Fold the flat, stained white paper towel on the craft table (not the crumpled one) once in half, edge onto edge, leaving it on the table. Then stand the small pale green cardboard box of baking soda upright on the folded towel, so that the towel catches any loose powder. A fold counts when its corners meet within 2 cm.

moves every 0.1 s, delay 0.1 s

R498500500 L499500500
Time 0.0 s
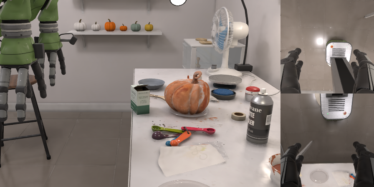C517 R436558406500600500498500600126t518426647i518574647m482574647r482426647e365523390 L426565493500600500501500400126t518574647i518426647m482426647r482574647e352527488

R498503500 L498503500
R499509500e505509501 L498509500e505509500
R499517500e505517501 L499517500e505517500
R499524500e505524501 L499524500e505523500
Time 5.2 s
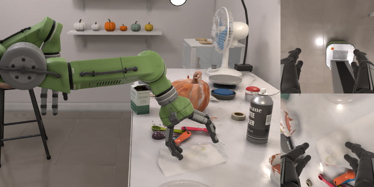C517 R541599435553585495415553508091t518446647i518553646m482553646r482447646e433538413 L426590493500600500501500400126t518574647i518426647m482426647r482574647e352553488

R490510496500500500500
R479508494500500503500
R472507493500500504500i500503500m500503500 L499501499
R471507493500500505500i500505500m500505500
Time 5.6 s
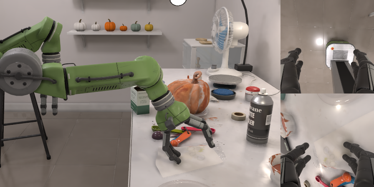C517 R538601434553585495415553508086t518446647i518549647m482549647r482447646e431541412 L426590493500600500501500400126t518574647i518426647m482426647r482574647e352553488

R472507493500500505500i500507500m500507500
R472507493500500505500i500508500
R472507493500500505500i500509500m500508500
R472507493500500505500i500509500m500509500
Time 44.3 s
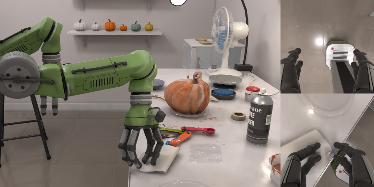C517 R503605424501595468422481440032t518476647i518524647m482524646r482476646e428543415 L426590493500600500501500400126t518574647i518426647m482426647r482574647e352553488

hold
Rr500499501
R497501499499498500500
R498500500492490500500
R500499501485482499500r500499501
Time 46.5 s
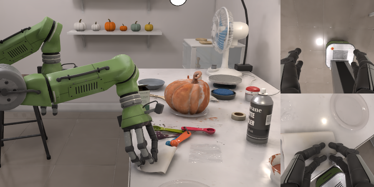C517 R506606426528589463456478413004t518490646i518509646m482511646r482492645e418551416 L426590493500600500501500400126t518574647i518426647m482426647r482574647e352553488

R498502498513500493500t500499501i500502501m500501501r500496502
R498502498513500494500r500495502
R498502497514500496500i500502501r500494502
R498502496516500497500r500494502
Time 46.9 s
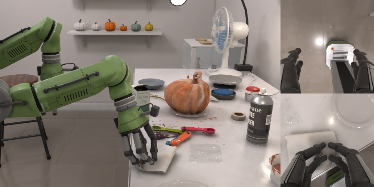C517 R506606426535591478454496411004t518490646i518509646m482511646r482492646e412558410 L426590493500600500501500400126t518574647i518426647m482426647r482574647e352553488

R499503497511500499500
Rr500501500
hold
hold
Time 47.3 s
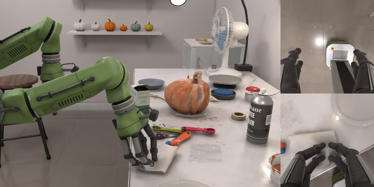C517 R506606426537592492455510412005t518489647i518511647m482510646r482488647e410561406 L426590493500600500501500400126t518574647i518426647m482426647r482574647e352553488

R499492499501501502500t500494500i500506500m500508502r500495500
R499481498503503504500t500489500i500511500m500515501r500489500
R501470497505509506500t500484500i500516500m500519500r500484500
R500468496506516509500t500482500i500519500m500518500r500482500
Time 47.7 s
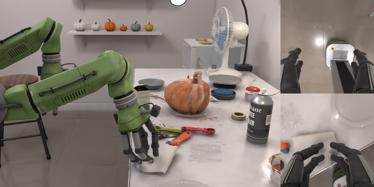C517 R506601425534594493451511413019t518482647i518517647m482519647r482483647e411559406 L426590493500600500501500400126t518574647i518426647m482426647r482574647e352553488

R500465496507522511500t500482500i500520500m500517500r500481500
R500467495507524512500t500482500i500520500m500517500r500481500
R500478496505517509500t500484500i500517500m500516500r500482500
R499491498
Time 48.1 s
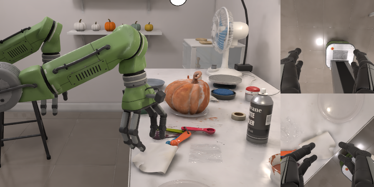C517 R506589424520598494429510430058t518463647i518537647m482537647r482464647e421548407 L426590493500600500501500400126t518574647i518426647m482426647r482574647e352553488

hold
R498499499500500500500r500498499
L502500500t500497500i500503500m500503500r500497500
L522497501500499500500t500495500i500505500m500505500r500495500
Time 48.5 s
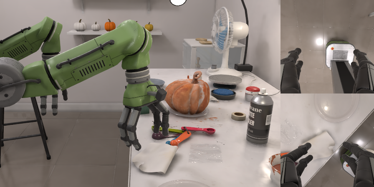C517 R506587424515599495425508435079t518452647i518547647m482547647r482452647e423545407 L426590493500600500501500400126t518574647i518426647m482426647r482574647e352553488

R499500500 L543493503500498500500t500495500i500505500m500505500r500495500
L555490504500497500500t500496500i500504500m500504500r500496500
L555489505500497499500t500497500i500503500m500503500r500497500
L553486509500497498500t500493502i500512503m500512503r500488503
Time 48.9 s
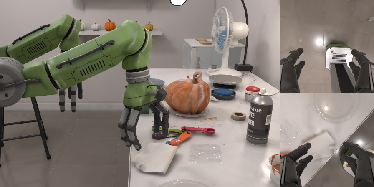C517 R506587424515599495425508435079t518452647i518547647m482548647r482452646e423545407 L444587494498600500504500400120t518568647i518432647m482432647r482568647e367550489

L549483515500496498500t500501500i500501500m500501500r500499500
L545479524500494498500t500495502i500509502m500509502r500491502e555488509
Re505500500 L541477530501493499500t500485502i500523502m500523502r500477502e550483512
L540476534501493499500t500498500i500501500m500501500r500499500
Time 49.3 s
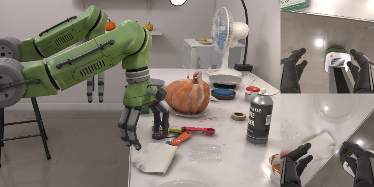C517 R506587424516599495425509435079t518452647i518547647m482548647r482452646e423546407 L462582500499600499510500400112t518566648i518438648m482438648r482562648e388544492

L539475535501492498500t500505498i500491498m500491498r500509498
L538476535500492498500
L538477535500493498500
L538484534501493499500
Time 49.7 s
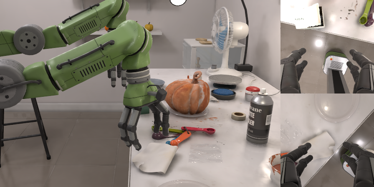C517 R506587424515599495425509435079t518452647i518547647m482548647r482452646e423546407 L481571516499600499522499402113t518565647i518436648m482436648r482564648e406534498

L539494533501493499500
L539508532501494498500i500499499m500499499
L536517529501495498500
L521514519
